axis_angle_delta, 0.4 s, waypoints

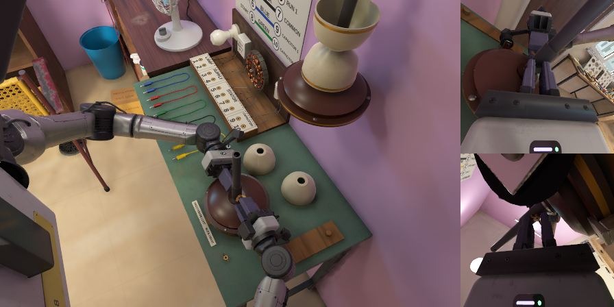R 481 58 109, 0 100 -8, -53 -7 -84, 16. L 481 131 107, -1 -100 0, -88 0 48, 12. Base. Camera 308 -250 866, 23 52 -83, 90 -43 -2

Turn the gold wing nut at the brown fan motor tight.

right position: 0.0 1.1 0.0; rotation: 0.00 -1.00 0.09 14.5
left position: 0.0 0.0 0.0; rotation: 0.08 0.98 0.16 3.1; gripper: 0.0
base: 0.0 0.0 0.0
